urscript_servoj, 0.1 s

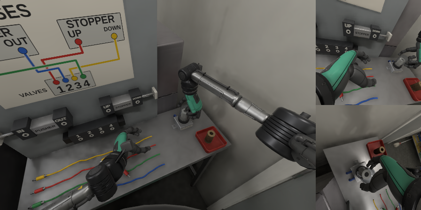R joints 55 22 -60 66 50 -101 160, 531 -153 113, 23 34 -91, -52 -75 -41, 58, tips 17 9 124, 23 83 125, 6 82 125, -10 43 56, -22 42 51. L joints -5 43 -49 131 -27 -55 124, 356 47 151, 40 -65 -65, -85 -52 -1, 62, tips 15 -8 124, 24 -85 125, 6 -85 126, -10 -40 66, -22 -39 60. Torso joints 462. Base. Head -2 47. Camera 80 -3 640, 68 -2 -73, -3 -100 0
servoj([0.9528, 0.3756, -1.0419, 1.1504, 0.8747, -1.7688, 2.7883]) # right
rq_move(100) # right
set_thumb([0.017, 0.009, 0.124]) # right
set_index([0.023, 0.083, 0.125]) # right
set_middle([0.006, 0.082, 0.125]) # right
set_ring([-0.010, 0.043, 0.056]) # right
set_little([-0.022, 0.042, 0.051]) # right
servoj([-0.0888, 0.7567, -0.8547, 2.2881, -0.4658, -0.9645, 2.1683]) # left
rq_move(90) # left
set_thumb([0.015, -0.008, 0.124]) # left
set_index([0.024, -0.085, 0.125]) # left
set_middle([0.006, -0.085, 0.126]) # left
set_ring([-0.010, -0.040, 0.066]) # left
set_little([-0.022, -0.039, 0.060]) # left
set_torso([0.462])
set_base([0.000, 0.000, 0.0000])
set_head([-0.0336, 0.8193])

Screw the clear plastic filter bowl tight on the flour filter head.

servoj([0.9707, 0.4264, -1.1060, 1.2093, 0.8563, -1.7027, 2.4184]) # right
rq_move(58) # right
set_thumb([0.015, 0.001, 0.124]) # right
set_index([0.023, 0.090, 0.125]) # right
set_middle([0.006, 0.090, 0.125]) # right
set_ring([-0.010, 0.040, 0.061]) # right
set_little([-0.021, 0.040, 0.054]) # right
servoj([-0.0887, 0.7559, -0.8553, 2.2882, -0.4666, -0.9654, 2.1678]) # left
rq_move(89) # left
set_index([0.024, -0.086, 0.125]) # left
set_little([-0.021, -0.039, 0.060]) # left
set_base([0.000, 0.000, 0.0001])
set_head([-0.0353, 0.8189])
